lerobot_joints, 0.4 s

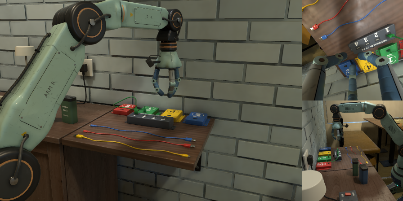R joints 31 19 61 6 87 -57, 497 -259 941, -1 -2 -100, 90 44 -2, 29, tips 0 -23 146, 20 11 147, -20 11 146. Torso joints 30. Base. Camera -418 -411 1159, 94 22 -26, 23 -97 1
{"j1.pos": 31.1, "j2.pos": 19.0, "j3.pos": 61.4, "j4.pos": 5.9, "j5.pos": 87.4, "j6.pos": -56.8, "grip.pos": 21, "thumb_x.pos": 0.0, "thumb_y.pos": -22.8, "thumb_z.pos": 146.4, "index_x.pos": 19.6, "index_y.pos": 11.0, "index_z.pos": 146.7, "middle_x.pos": -19.5, "middle_y.pos": 11.4, "middle_z.pos": 146.5, "t1.pos": 30.0, "forward.pos": 0.0, "left.pos": 0.0, "turn_left.pos": 0.0}

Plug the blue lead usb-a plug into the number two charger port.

{"j1.pos": 31.8, "j2.pos": 16.0, "j3.pos": 67.3, "j4.pos": -0.3, "j5.pos": 84.0, "j6.pos": -73.4, "grip.pos": 21, "thumb_x.pos": 0.0, "thumb_y.pos": -22.2, "thumb_z.pos": 147.0, "index_x.pos": 19.3, "index_y.pos": 10.8, "index_z.pos": 147.0, "middle_x.pos": -20.0, "middle_y.pos": 11.4, "middle_z.pos": 146.0, "t1.pos": 30.0, "forward.pos": 0.0, "left.pos": 0.0, "turn_left.pos": 0.0}
